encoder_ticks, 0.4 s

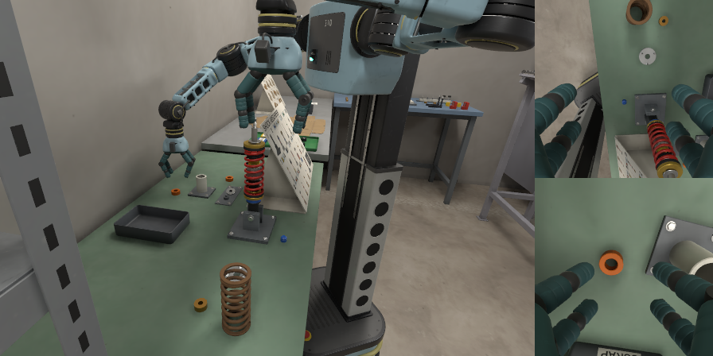R joints 70 29 -106 60 -92 59 50, 538 -214 85, 0 2 -100, -96 27 1, 47, tips 19 -32 131, 19 31 131, -19 32 131, -19 -32 131. L joints 101 85 -90 123 -83 98 6, 378 340 393, 0 0 -100, 84 -55 0, 77, tips 19 47 131, 19 -47 131, -19 -47 131, -19 47 131. Torso joints 807. Base. Camera 550 828 511, -29 -87 -40, -95 31 3
2847,2377,843,2732,1003,2717,2613,47,19,-32,131,19,31,131,-19,32,131,-19,-32,131,3197,3010,1026,3445,1104,3168,2112,77,19,47,131,19,-47,131,-19,-47,131,-19,47,131,807,0,0,2048

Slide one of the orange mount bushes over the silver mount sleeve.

2799,2320,851,2589,1017,2699,2611,47,19,-32,131,19,32,131,-19,32,131,-19,-32,131,3197,3010,1025,3445,1104,3168,2112,77,19,47,131,19,-47,131,-19,-47,131,-19,47,131,807,0,0,2048
